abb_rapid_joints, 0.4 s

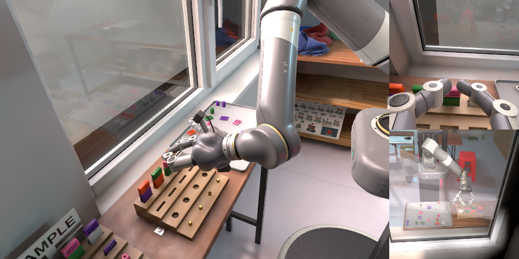R joints 10 47 60 133 77 -100 80, 591 253 120, 92 -3 -38, -4 -100 -1, 6, tips 0 -16 176, 30 120 161, 0 14 178, -30 124 158. Torso joints 731. Camera 271 692 552, 40 -72 -56, -90 -44 -8
MoveAbsJ [9.6,47.0,59.7,133.5,77.0,-99.6,80.1], vmax, fine, tool0;
g_MoveTo 6.2;
Set_thumb [0.0,-15.7,175.6];
Set_index [30.3,120.1,161.1];
Set_middle [0.0,13.8,178.1];
Set_ring [-30.3,124.0,157.7];
Set_torso [730.7];

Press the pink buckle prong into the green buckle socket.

MoveAbsJ [9.4,47.2,59.5,133.5,76.9,-99.8,80.5], vmax, fine, tool0;
g_MoveTo 0.0;
Set_thumb [0.0,-9.6,175.6];
Set_index [30.3,124.2,157.1];
Set_middle [0.0,6.4,177.9];
Set_ring [-30.3,125.3,157.0];
